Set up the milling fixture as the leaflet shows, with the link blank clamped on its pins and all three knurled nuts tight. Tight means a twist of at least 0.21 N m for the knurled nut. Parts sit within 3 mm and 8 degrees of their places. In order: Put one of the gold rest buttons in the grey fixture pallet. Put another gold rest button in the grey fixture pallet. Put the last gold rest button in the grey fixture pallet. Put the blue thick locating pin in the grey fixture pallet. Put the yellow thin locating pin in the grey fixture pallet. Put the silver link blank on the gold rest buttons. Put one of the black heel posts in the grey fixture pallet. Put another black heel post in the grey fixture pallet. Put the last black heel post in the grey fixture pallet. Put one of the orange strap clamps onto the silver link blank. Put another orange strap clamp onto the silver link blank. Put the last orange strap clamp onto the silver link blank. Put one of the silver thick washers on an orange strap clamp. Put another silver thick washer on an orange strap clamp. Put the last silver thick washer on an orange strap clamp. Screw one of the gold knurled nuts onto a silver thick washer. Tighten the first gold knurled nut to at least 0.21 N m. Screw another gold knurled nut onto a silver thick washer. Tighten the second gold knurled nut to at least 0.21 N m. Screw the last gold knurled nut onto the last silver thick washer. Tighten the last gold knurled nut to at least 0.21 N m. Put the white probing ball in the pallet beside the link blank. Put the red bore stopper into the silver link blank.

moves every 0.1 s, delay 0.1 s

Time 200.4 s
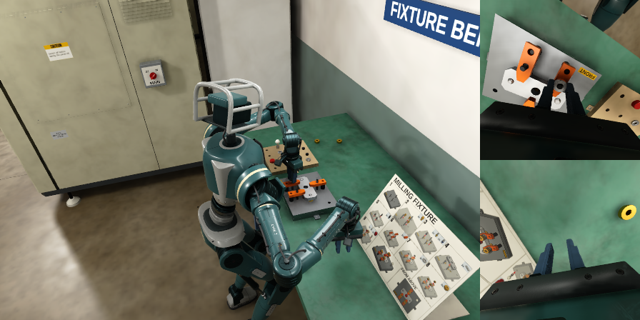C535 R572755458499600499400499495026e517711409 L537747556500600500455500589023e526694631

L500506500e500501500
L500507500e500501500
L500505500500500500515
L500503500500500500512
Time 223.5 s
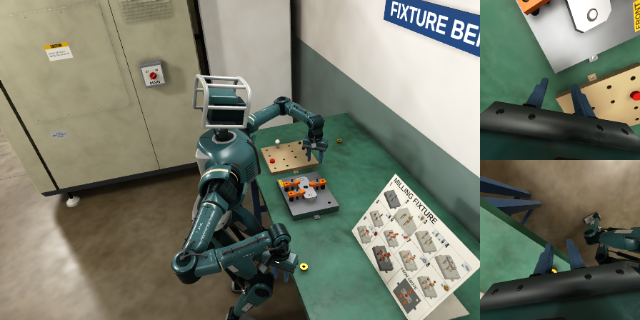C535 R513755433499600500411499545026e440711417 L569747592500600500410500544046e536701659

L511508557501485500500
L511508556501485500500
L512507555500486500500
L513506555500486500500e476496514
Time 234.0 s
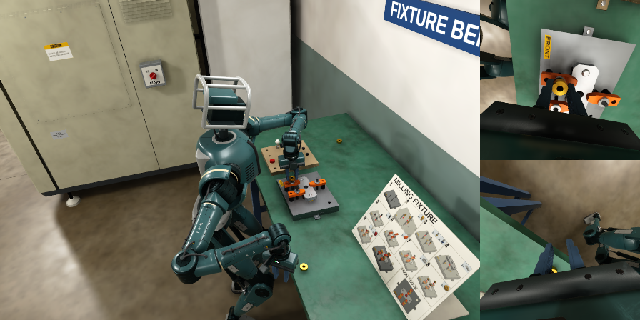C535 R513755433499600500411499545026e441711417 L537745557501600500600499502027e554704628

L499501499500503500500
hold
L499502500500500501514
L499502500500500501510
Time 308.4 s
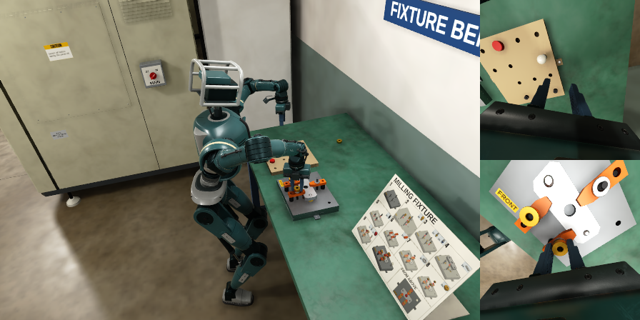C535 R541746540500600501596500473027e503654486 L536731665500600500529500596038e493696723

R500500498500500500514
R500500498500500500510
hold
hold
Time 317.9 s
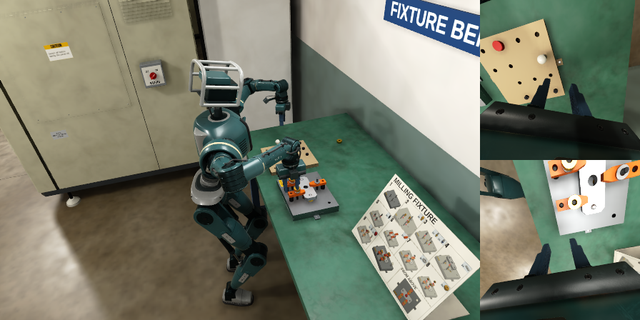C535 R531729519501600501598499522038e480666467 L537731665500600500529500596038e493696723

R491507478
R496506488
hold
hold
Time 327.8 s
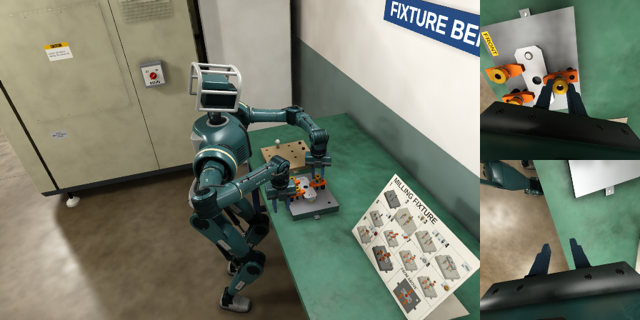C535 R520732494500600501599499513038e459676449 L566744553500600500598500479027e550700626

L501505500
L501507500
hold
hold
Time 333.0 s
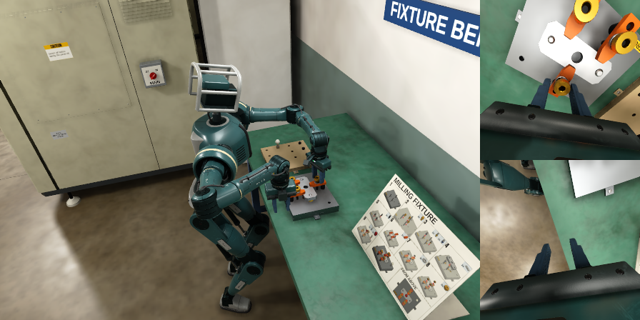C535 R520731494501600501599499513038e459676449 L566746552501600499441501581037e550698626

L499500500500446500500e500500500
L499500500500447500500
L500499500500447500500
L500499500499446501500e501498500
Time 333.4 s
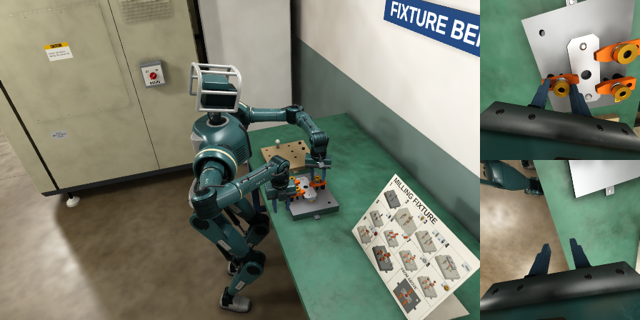C535 R520732494500600501599499513038e459676449 L566746553501600500402501517037e550699626

L500500500499445501500
L500500501500446500500
L500500500500446500500
L500500500500445500500
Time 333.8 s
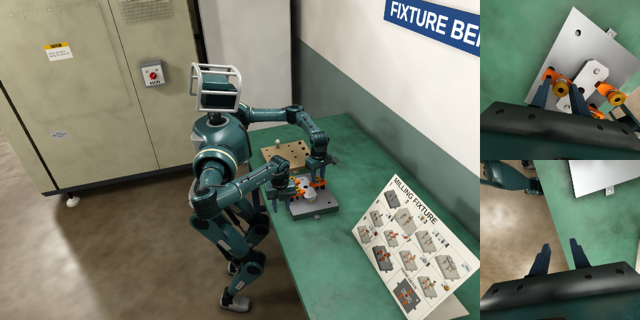C535 R520731494500600501599499513038e459676449 L566746553501600500418501443037e550699626

L500500500499445500500
L500500500499446500500e500500502
L500500500500446500500
L500500500500446500500
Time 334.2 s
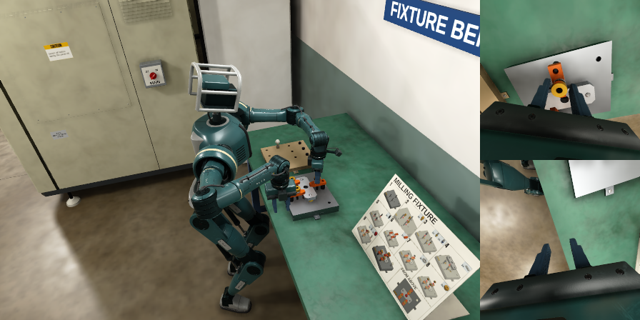C535 R520731494501600501599499513038e459676449 L566746553501600500482500402037e550700626

L500500500500446500500e500501499
L500499500499446500500
L500499500499446500500
L500500500499446500500e500501501
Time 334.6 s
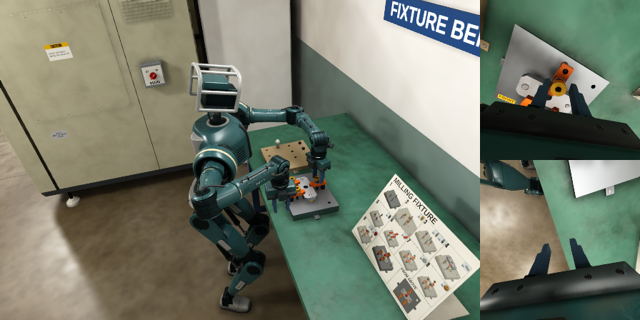C535 R520732494500600501599499513038e459676449 L566746553501600500556500417037e550700626

L500500500500457500500
L500500500500478500500
hold
hold
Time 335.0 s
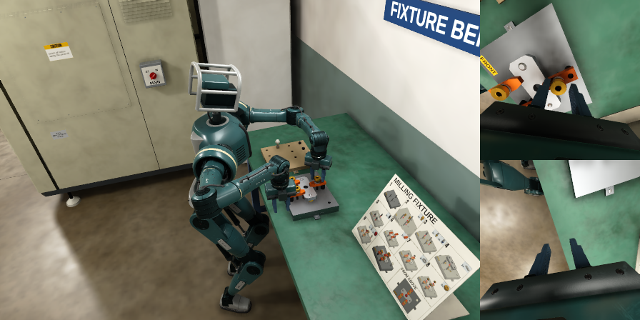C535 R520732494501600501599499513038e459676449 L566746553501600500588499453037e550700626

L500500500500500500463
hold
hold
hold
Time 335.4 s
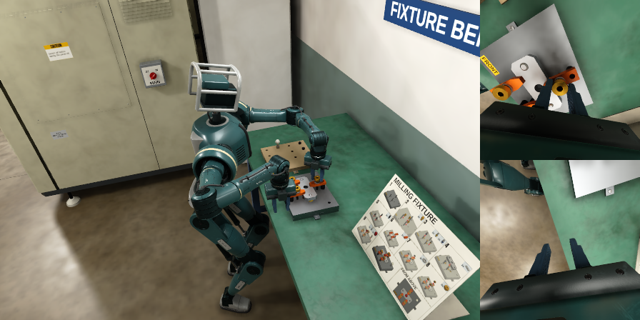C535 R519731494501600501599499513038e459676449 L565746553500600500588500453029e550701626

hold
hold
L503500499500512499500
L503500499500533499500
L503500499500548500500
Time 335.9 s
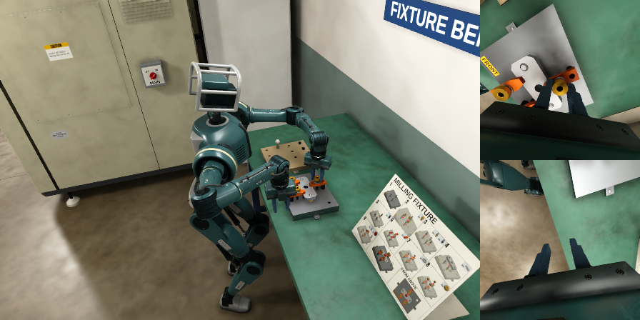C535 R519731494501600501599499513038e459676449 L565746553500600500586500448028e550701626

L502500499500554500500e500497501
L502500499500555499500
L502500499500555499500
L502500499500555500500
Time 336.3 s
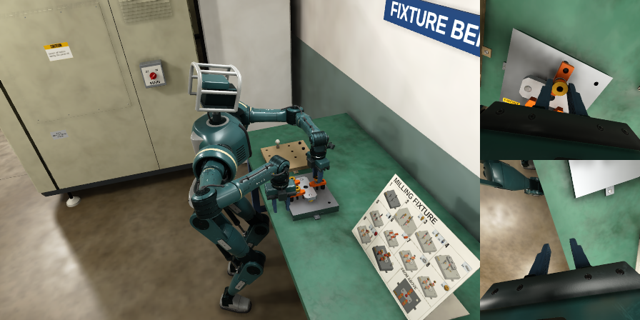C535 R520732494500600501599499513038e459676449 L566746553500600501531500405028e550700626

L501500499500555500500e500498501
L501500499500555500500
L501500499500555500500
L501500500500553500500e500497502
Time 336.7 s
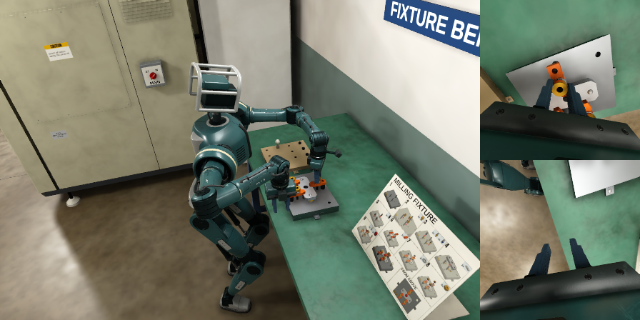C535 R520732494500600501599499513038e459676449 L566746553501600500454500411027e550700626

L501500500500554500500
L501500500500555500500
L502500500500554500500
L502500500500554499500e501496500
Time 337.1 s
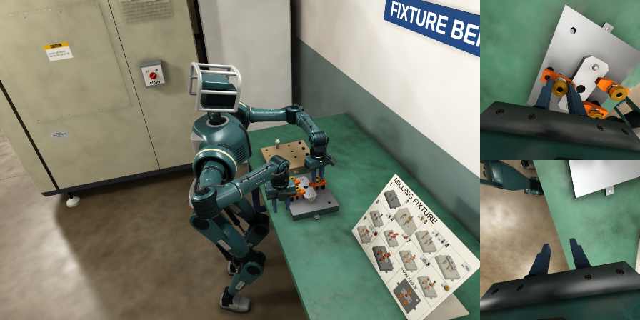C535 R520731494501600501599499513038e459676449 L566746553500600500405500469027e550699626

L502500500500554499500
L502500500501554499500
L503500500500554499500
L503500500500554499500
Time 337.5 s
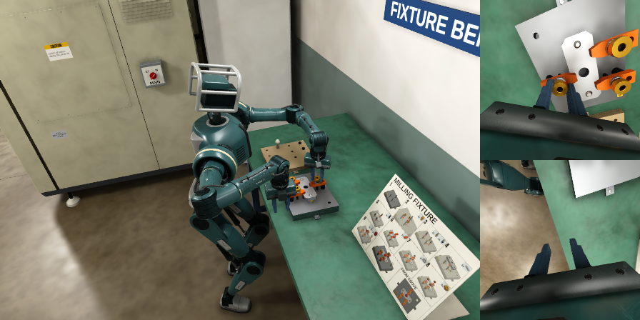C535 R519731494501600501599499513038e459676449 L565746553500600500411500545027e550698626

L503500500500554499500
L504500500500553499500e501497500
L504500500500554499500e500495500
L504500500500555499500e500496500
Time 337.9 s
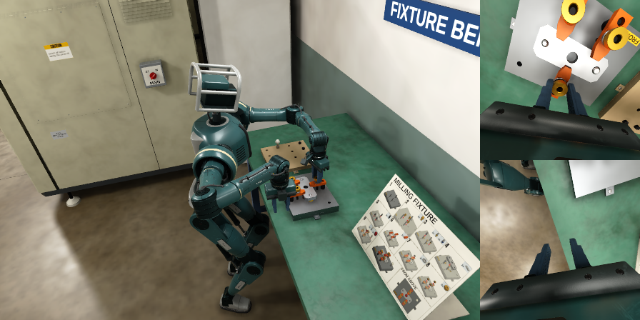C535 R519731494501600501599499513038e459676449 L565746553500600500467500594027e550699626

L504500499500554499500
L504500499500553499500
L504500499500554499500
L504500498500555499500
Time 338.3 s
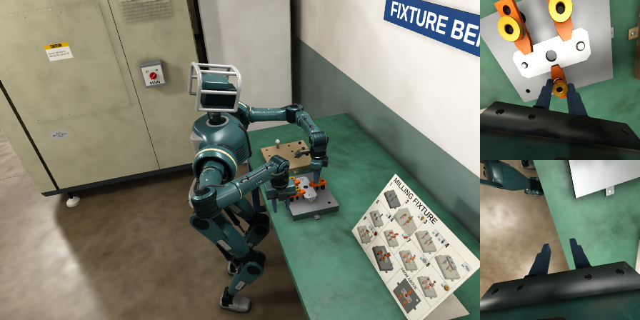C535 R519731494501600501599499513038e459676449 L565746553499600500543500590027e550698626

L504500498499555499500e501498500
L504500498499542499500e500495499
L503500498499521499500e500497501
L503500497499506499500
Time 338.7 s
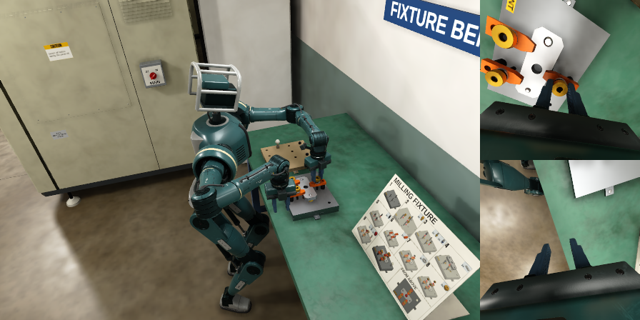C535 R519731494501600501599499513038e459676449 L565746554500600501592500539027e550697626

hold
hold
L503500497499500499514
L503500497499500499510
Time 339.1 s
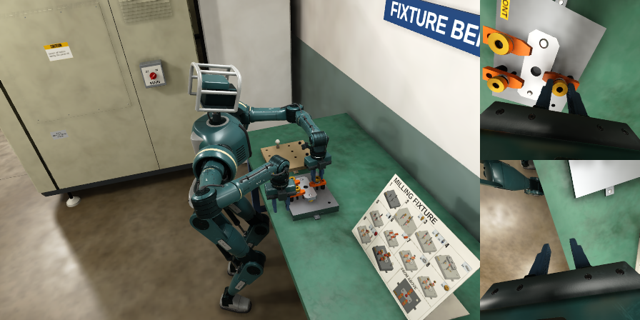C535 R519731494501600501599499513038e459676449 L565746554500600501594500534027e550697626

hold
hold
L500500501500488500500
L500500501500467500500
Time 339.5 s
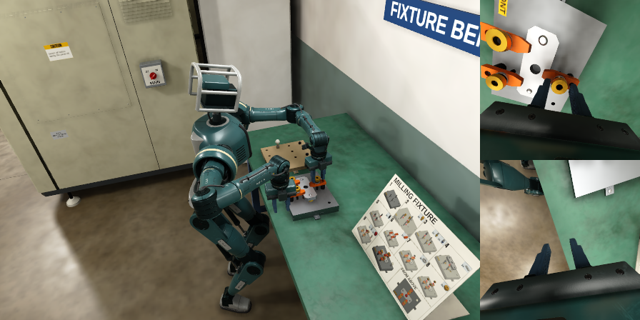C535 R520731494501600501599499513038e459676449 L566746553500600500594500533037e550697626

L500500500500452500500
L500500500499447500500
L500500499499446500500e501500500
L500500500500446500500
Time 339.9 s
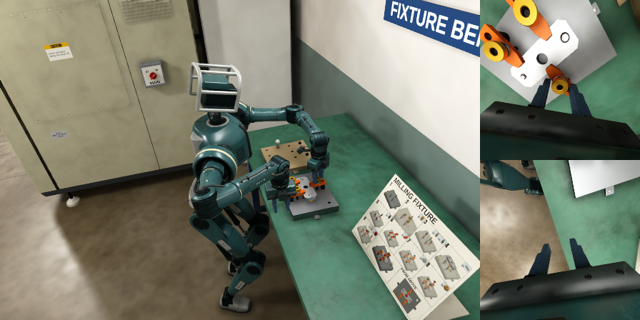C535 R520732494500600501599499513038e459676449 L566746553500600500560500580037e550698626

L500500500500446500500
L500500500500445500500e501500500
L501500500500446500500
L501499500500446500500
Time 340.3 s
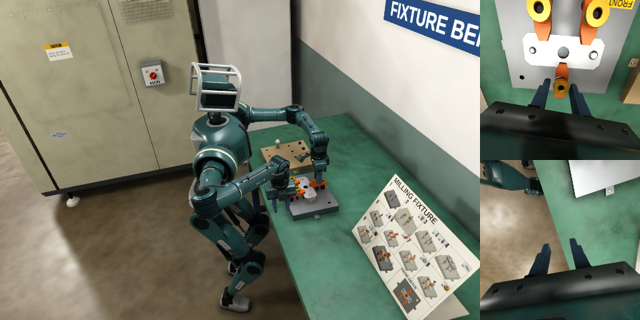C535 R520732494500600501599499513038e459676449 L566746553501600500486500599037e550698626

L500500500499446500500e501499500
L500500500499447500500
L500500500500446500500
L500500500500446500500
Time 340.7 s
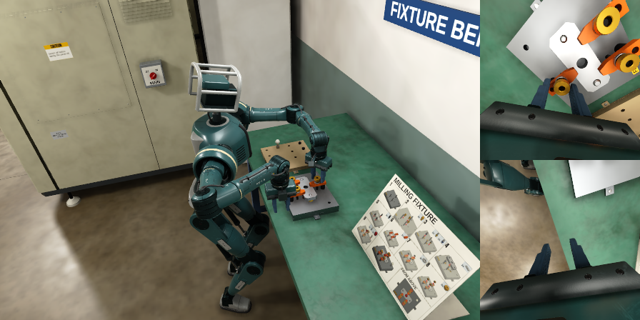C535 R520731494501600501599499513038e459676449 L566746553501600499421501561037e550698626

L499500500500445500500e500500500
L499500500499445500500
L500500500499446500500
L500500500499447501500
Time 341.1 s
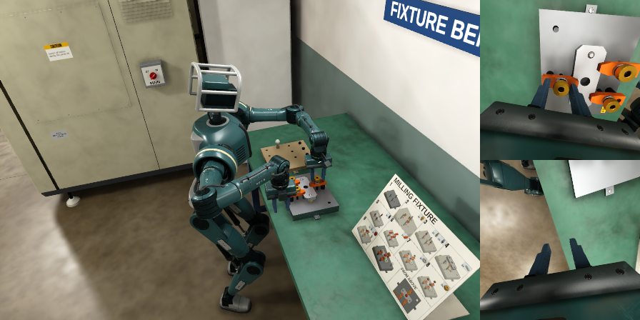C535 R520732494501600501599499513038e459676449 L566746553501600500401501487037e550699626

L500500500500446501500e500499499
L500500500500446500500
L500499500500446500500
L500500500499447500500
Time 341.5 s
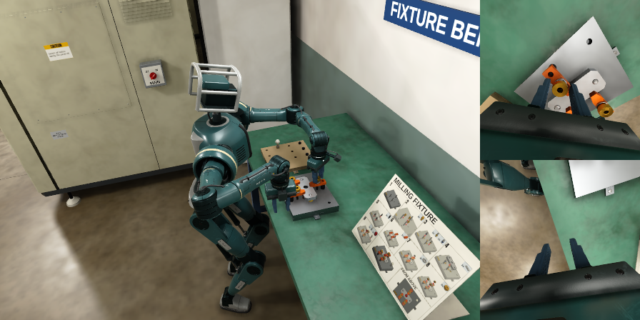C535 R520732494500600501599499513038e459676449 L566746553501600500439501421037e550699626

L500501500499447500500e500501501
L500500500500446500500
L500499500500445500500
L500500500499446500500e500501502
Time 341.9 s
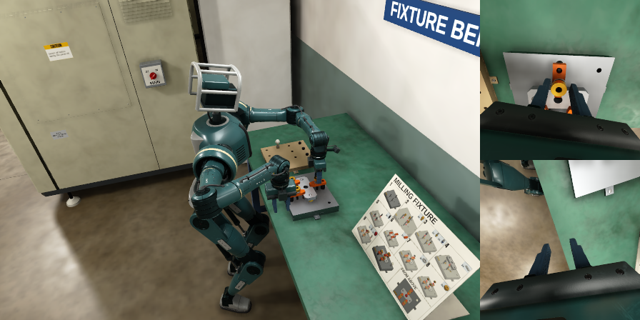C535 R520731494501600501599499513038e459676449 L566746553501600500511500401037e550700626

L500500500499446500500
L500500501499446500500
L500500500500457500500
L500500500500477500500
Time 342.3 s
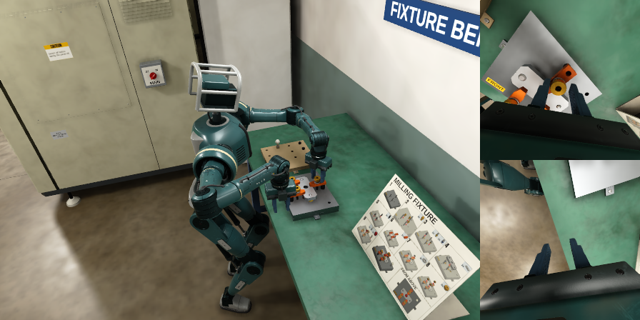C535 R520732494500600501599499513038e459676449 L566746553501600500577499436037e550701626

hold
hold
L500500500500501500463
hold
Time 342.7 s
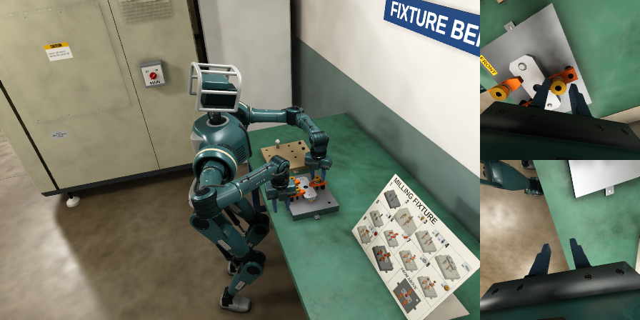C535 R520732494501600501599499513038e459676449 L566746553501600500588499453037e550701626

hold
hold
hold
hold
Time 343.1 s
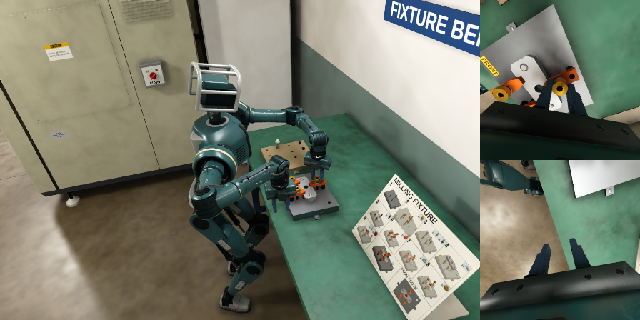C535 R519731494501600501599499513038e459676449 L565746553500600500588500453027e550701626

L502500499500511500500
L502500499500532500500e500497501
L502501499500548500500
L502501499500554500500
